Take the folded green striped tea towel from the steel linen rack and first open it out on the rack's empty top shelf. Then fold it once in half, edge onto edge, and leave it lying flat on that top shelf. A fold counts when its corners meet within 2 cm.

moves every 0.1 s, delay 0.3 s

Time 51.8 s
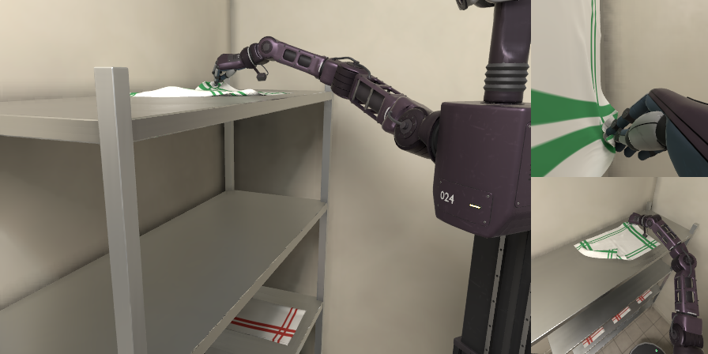C514 R467509589458567561409470471000t511545602i520547607m503538605r489538603l477539592e561506539

hold
R500494501497503502500
R499488503494506504500
R498485503493507506500
R498486503493507506500
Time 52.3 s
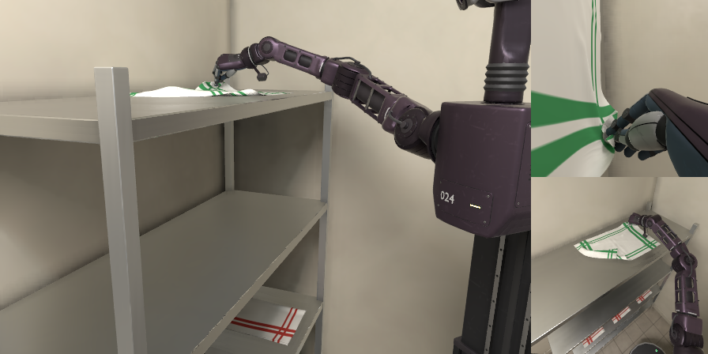C514 R467509589458567561409469472000t511545602i520547607m503538605r489538603l477539592e562506539

R500492501
R501497499
hold
hold
hold
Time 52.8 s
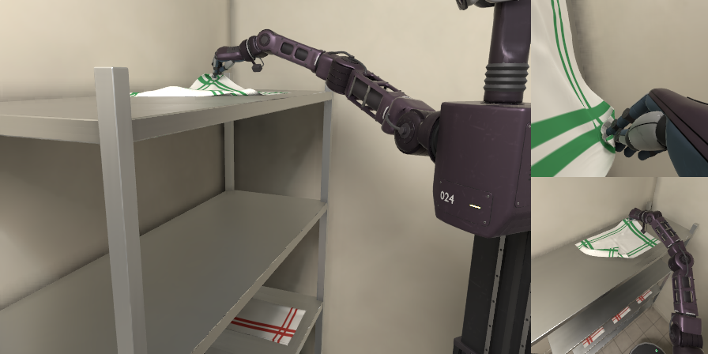C514 R466503591459570558410460484000t511545602i520547607m503538605r489538603l477539592e557503536

hold
hold
R502500498
hold
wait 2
Rt503508497i497486495m501497498r500501500l500502500
